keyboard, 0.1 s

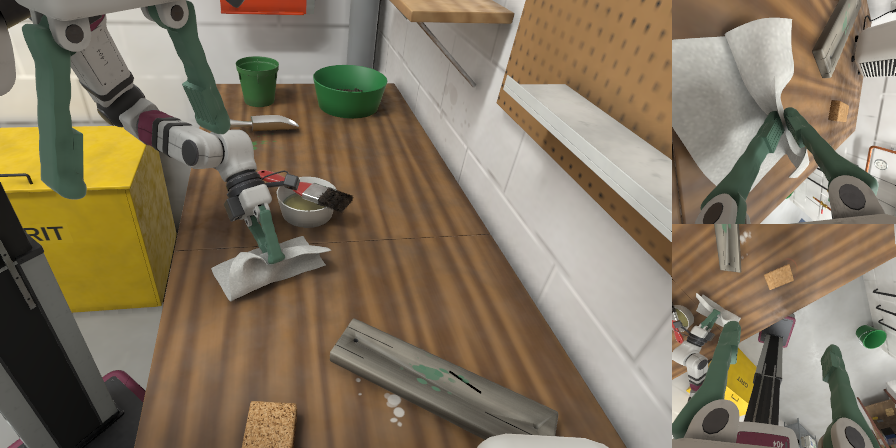R -122 153 276, 0 100 0, -60 0 -80, 100. L -82 544 590, 42 65 -63, 36 -76 -54, 2. Camera 594, 3 62 78, 100 -5 0

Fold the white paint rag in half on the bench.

L> a4 f5 w7 k1 x2
